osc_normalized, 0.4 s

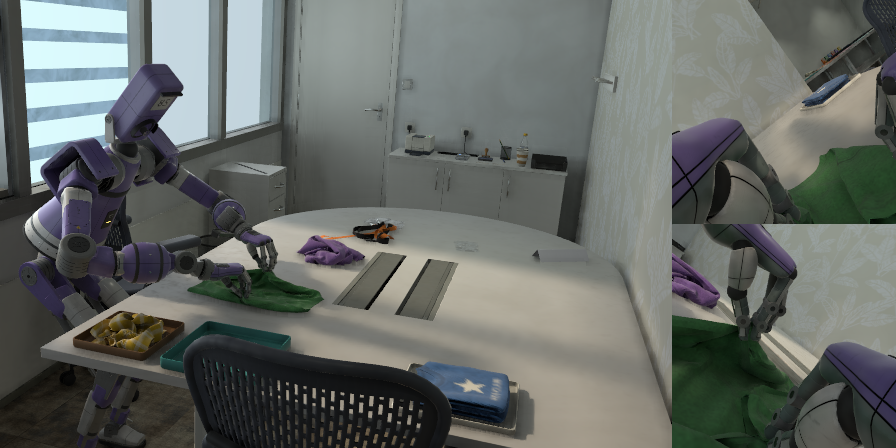R 570 -92 34, 37 33 -87, 65 58 50, 0, tips 15 40 126, 23 51 126, 4 51 126, -13 48 122. L 595 30 79, 45 -16 -88, -83 30 -47, 0, tips 12 -36 125, 19 -46 124, 4 -49 126, -13 -47 121. Base. Camera 1367 -1882 782, -27 93 -26, 96 29 6

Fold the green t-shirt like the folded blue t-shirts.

[0.015, 0.010, 0.094, 0.000, 0.000, 0.000, 0.99, 0.001, 0.015, -0.015, -0.002, 0.003, -0.002, 0.000, 0.000, 0.000, 0.000, 0.000, 0.000, 0.000, 0.000, 0.000, 0.000, 0.000, 0.000, 1.00, 0.000, 0.000, 0.000, 0.000, 0.000, 0.000, 0.000, 0.000, 0.000, 0.000, 0.000, 0.000, 0.000, 0.000, 0.000]
